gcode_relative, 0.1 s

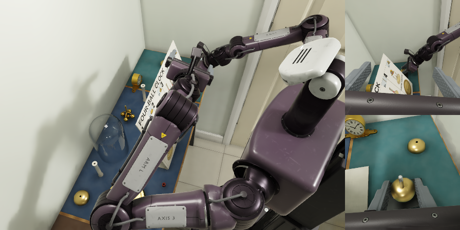R 585 -313 54, 72 20 -67, 26 -96 0, 42. L 401 -47 423, 42 -83 -36, -90 -34 -27, 110. Base. Camera 84 476 1017, 34 -45 -82, -80 -60 0

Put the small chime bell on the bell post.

T1 G91 G1 X-0.8 Y-0.6 Z2.0 A0.0 B0.0 C0.0 S61.4
